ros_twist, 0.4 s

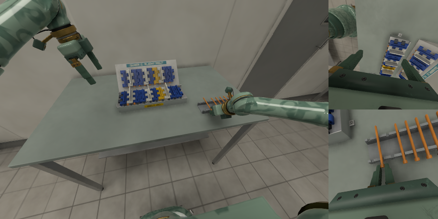R 516 -371 887, 57 1 -82, 0 -100 -1, 10. L 617 175 1128, 0 -21 -98, 100 0 0, 110. Base. Head -11 46. Camera 158 -16 1343, 68 -14 -72, -20 -98 0

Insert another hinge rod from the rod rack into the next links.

right_twist: {linear: {x: 0.002, y: 0.180, z: 0.040}, angular: {x: 0.00, y: 0.00, z: 0.00}}
right_gripper: {position: 0.000}
left_twist: {linear: {x: 0.000, y: 0.000, z: 0.000}, angular: {x: 0.00, y: 0.00, z: 0.00}}
left_gripper: {position: 0.110}
cmd_vel: {linear: {x: 0.000, y: 0.000}, angular: {z: 0.000}}
head: {pan: 0.00, tilt: 0.00}
